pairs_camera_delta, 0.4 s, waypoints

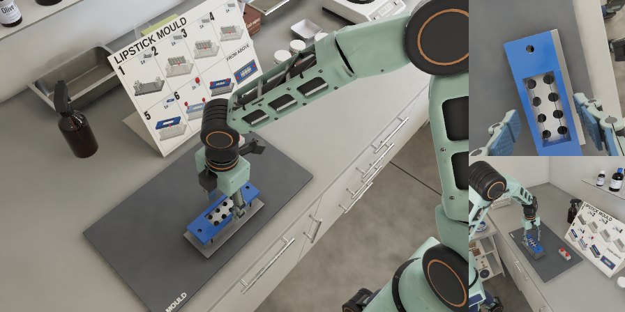R -24 110 893, 0 58 81, 72 57 -40, 70. Base. Camera 1785, 0 -58 -81

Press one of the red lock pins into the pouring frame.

position x=+2 y=-12 z=-13 rotation rx=+0.0 ry=+0.0 rz=-0.1
